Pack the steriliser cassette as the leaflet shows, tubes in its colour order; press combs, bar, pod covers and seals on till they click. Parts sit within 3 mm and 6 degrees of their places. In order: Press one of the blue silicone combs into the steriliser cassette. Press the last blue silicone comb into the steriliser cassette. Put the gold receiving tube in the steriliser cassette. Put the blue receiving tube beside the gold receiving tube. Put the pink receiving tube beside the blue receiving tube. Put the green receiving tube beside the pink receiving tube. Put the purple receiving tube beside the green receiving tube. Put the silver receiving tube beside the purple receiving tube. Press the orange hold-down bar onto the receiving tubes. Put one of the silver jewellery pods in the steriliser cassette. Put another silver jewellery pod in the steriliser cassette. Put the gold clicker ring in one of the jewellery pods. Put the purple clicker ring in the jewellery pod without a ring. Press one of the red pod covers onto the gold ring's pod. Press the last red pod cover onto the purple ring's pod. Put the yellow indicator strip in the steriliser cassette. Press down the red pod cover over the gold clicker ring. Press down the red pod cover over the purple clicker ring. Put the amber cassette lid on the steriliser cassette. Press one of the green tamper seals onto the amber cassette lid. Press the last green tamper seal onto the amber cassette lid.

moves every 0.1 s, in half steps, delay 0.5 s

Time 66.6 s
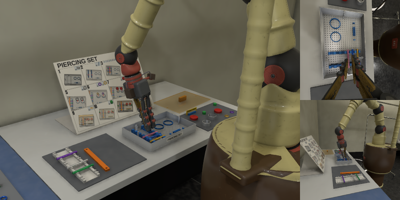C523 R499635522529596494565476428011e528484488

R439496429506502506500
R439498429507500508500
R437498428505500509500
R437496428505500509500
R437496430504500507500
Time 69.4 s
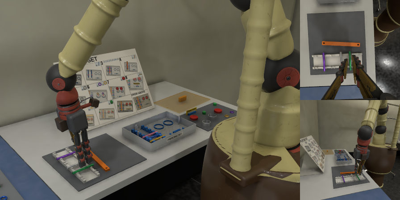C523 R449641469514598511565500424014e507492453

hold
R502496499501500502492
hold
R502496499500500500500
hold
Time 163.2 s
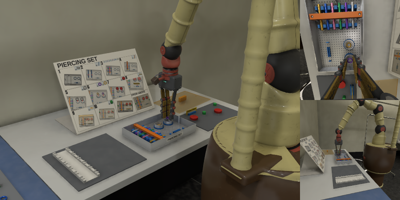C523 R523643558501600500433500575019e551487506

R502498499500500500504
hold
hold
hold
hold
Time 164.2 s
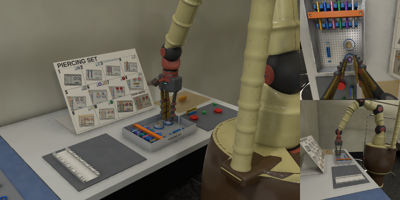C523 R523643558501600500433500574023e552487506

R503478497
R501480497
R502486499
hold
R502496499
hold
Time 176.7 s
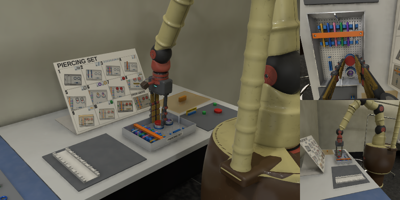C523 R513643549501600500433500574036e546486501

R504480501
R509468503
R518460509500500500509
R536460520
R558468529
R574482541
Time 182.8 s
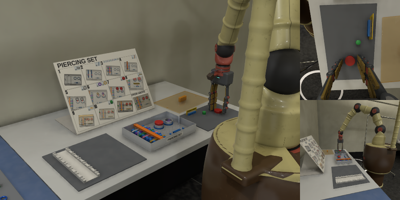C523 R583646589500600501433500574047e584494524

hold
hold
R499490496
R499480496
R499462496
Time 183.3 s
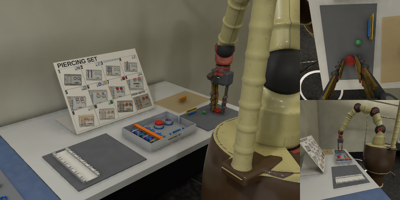C523 R583646589500600501433500574035e584494524

R494448494
R479442486
R458448476
R438466465
R424482460
R416494454
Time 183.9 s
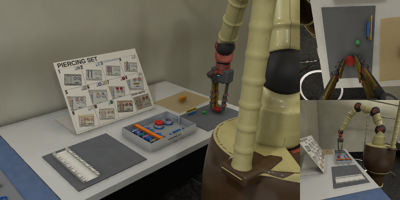C523 R583640588500600501433499574035e584490520

R411496453
R410498449
R411496451
R412496451
R411496453
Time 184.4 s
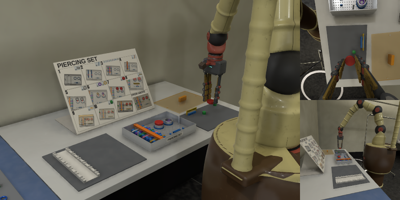C523 R566632580501600501433500574035e575483512

R416502454
R423504458
R433508463
R444510470499500503500
R461512477
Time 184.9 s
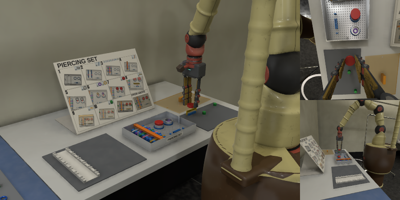C523 R542632567501600501433500574035e563481505

R477512487
R491510492
R499506498
R502502499
hold
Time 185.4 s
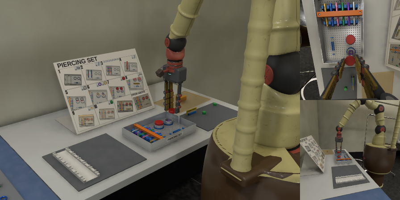C523 R525635558501600501433500574035e554482502

hold
hold
hold
hold
R504498501
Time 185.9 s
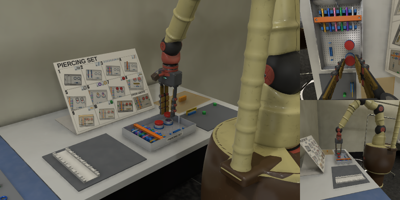C523 R523637558500600501433500574035e553483503

hold
hold
R502496499
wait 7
R502506499
R504516499
R504520499
R502514499
R502508499
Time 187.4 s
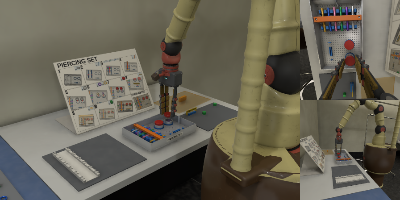C523 R523637558500600501433500574035e553483503

hold
hold
R501498497
hold
R501500497
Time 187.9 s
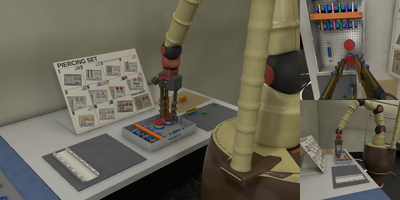C523 R523642558500600500433500574035e552486506

R502504499
R502510499
hold
hold
R502502499
R502500499
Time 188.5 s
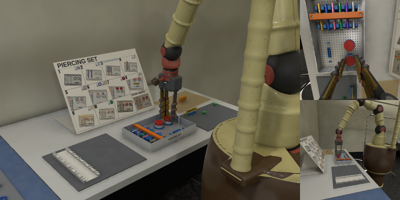C523 R523643558500600501433500574035e552487506

R502498499
hold
hold
hold
R504498499500500500514
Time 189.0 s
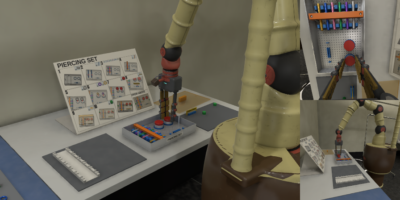C523 R523643558501600500433500574035e551487506

R504498499500500500508
hold
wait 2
R502496499
hold
hold
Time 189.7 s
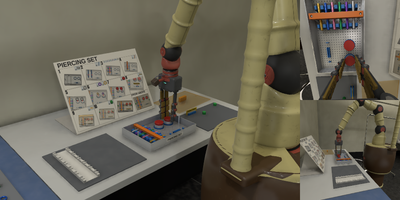C523 R523643558501600500433500574035e552487506

hold
R501490497
R502482499
R508468504
R516460511498500501477
R532462527
R548470543500500500500
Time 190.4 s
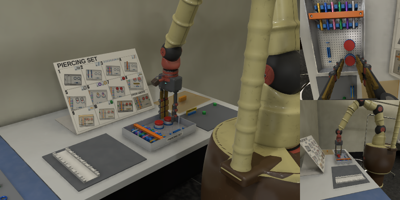C523 R523643558501600500433500574043e552486506

R557480553
R562492554
R559498552
R556500549
R553502548
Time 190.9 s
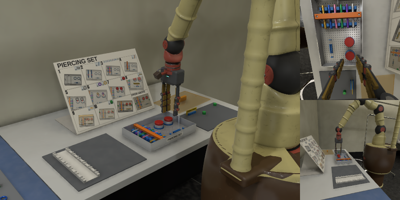C523 R529634563500600500433500574043e557482505

R552506542
R541506537502502499500
R530506526
R517504513
R508502504
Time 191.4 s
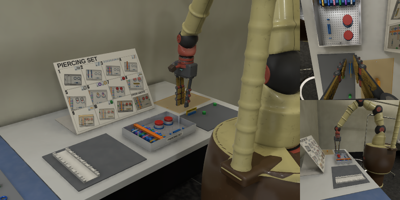C523 R545634577500600500433500574020e565485512

hold
R499498498
hold
hold
hold
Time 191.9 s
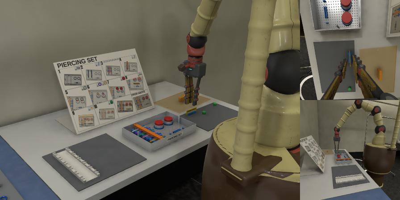C523 R552636584500600500434500575020e568488517

hold
R499496496
hold
R499496496
hold
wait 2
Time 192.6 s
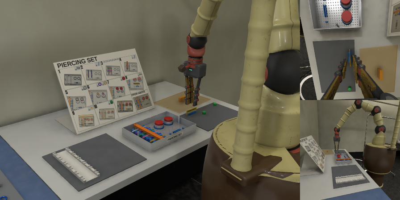C523 R552636584500600500434500575020e568488517

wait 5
R501504497
R501510497
R502520499
R500524500
R499522498
R501516497
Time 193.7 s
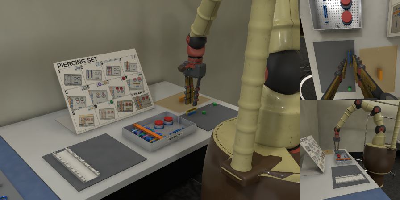C523 R551637584500600500434500575020e568488517

R501510497
R501506497
hold
hold
R499498498500500500480
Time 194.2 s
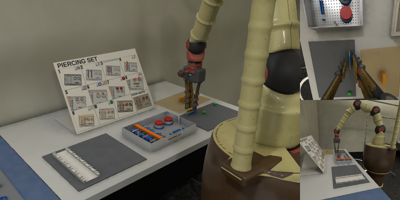C523 R552643584500600500434500575020e567492520

hold
hold
hold
hold
hold
hold
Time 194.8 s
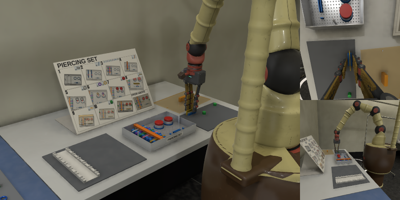C523 R552644584500600500434500575020e567493521

hold
hold
hold
hold
hold
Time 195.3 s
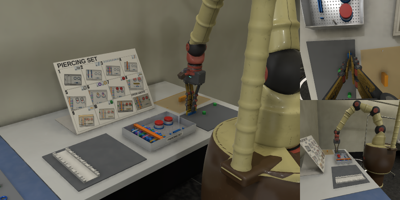C523 R552644584500600500434500575001e567493521

R501488497
R501480496
R499462496
R498450492
R491444478
R483450459
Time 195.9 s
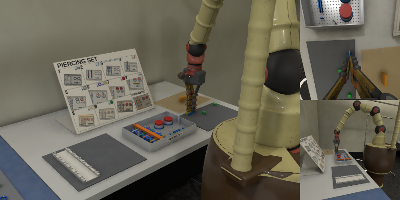C523 R552644584500600500434500575001e567493520

R474464441
R468480426
R465492417
R463496413
R463496411498498501500
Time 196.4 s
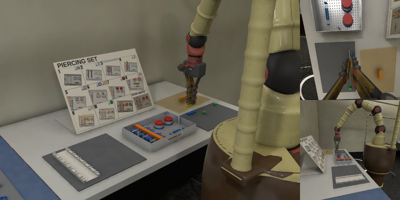C523 R550632580500600501434500575001e567484512

R463498411
R466502421
R471508430
R476512440
R482514451
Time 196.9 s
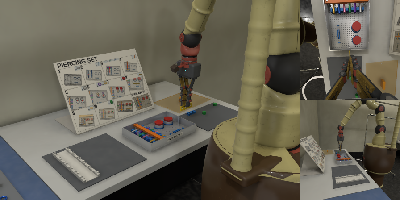C523 R539630556501600501433500574001e563477499

R489514466
R493516477
R497512490
R501506497
R503500501
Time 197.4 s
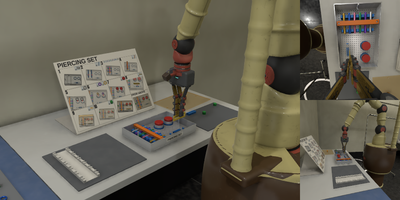C523 R532633541501600500433500574001e559475492

hold
hold
hold
R502498499
hold
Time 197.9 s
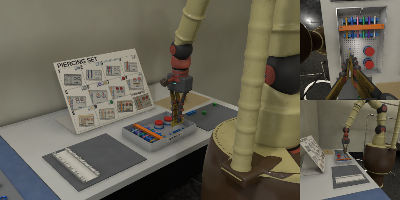C523 R531636538500600500433500574001e558477492

R504498501
R504498501
hold
hold
hold
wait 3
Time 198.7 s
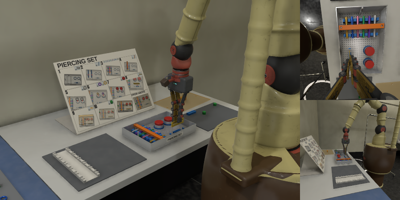C523 R531637538500600500433500574001e558477493

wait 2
R503504497502500508500
R503512497507500515500
R507520496508500518500
R509522495508500518500
R508518498506500513500
R504510499
R502504499501500502500
R502502499
hold
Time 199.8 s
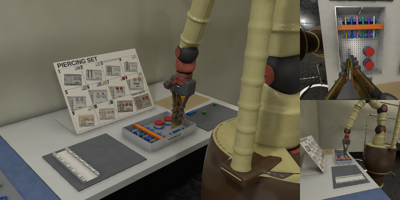C523 R532641537489599505434489574001e561479492

R503500497
R505500496
hold
R503500497497500497500
R501500497494500494500
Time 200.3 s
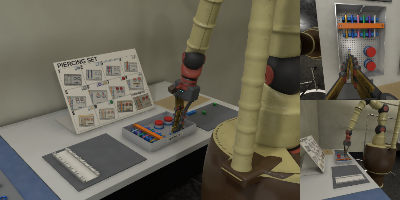C523 R532643537486599506434486574001e562481492

R502502499491500490500
R500502500489500487500
R500502500493500485500
R499504498498500486500
R499504498501500491500
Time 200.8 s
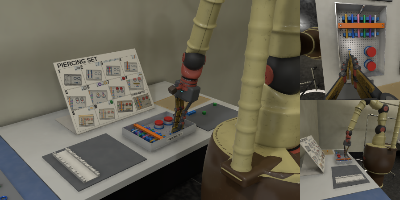C523 R532643537488599505434488574001e561480494

R501504497503500495500
hold
hold
hold
R501502497500500500514
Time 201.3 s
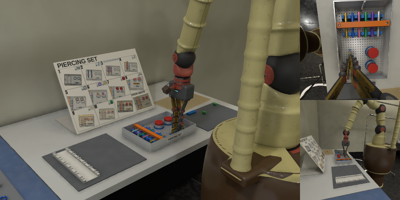C523 R531644538499600499433500574001e555481498

R501502497500500500504
hold
hold
hold
hold
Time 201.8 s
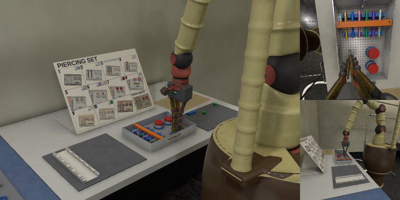C523 R531645538500600501433499574001e554481498

hold
hold
hold
hold
R503490501
R503482501
